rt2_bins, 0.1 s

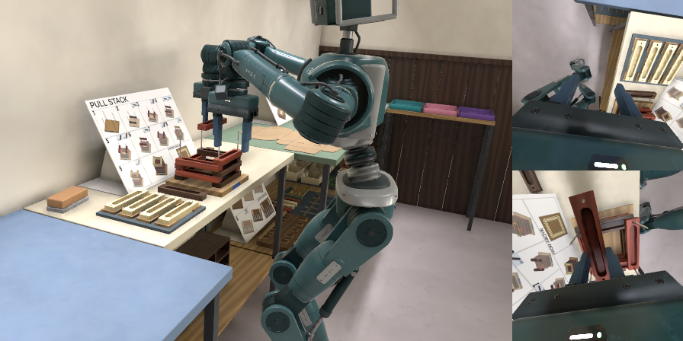R 429 -55 195, 0 -1 -100, -97 25 0, 30. L 290 330 225, 0 0 -100, 93 -37 0, 66. Base. Camera 108 1356 493, 11 -95 -30, -99 -13 6

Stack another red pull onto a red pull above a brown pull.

0 133 135 132 129 128 127 209 128 128 128 128 128 128 102 128 128 128
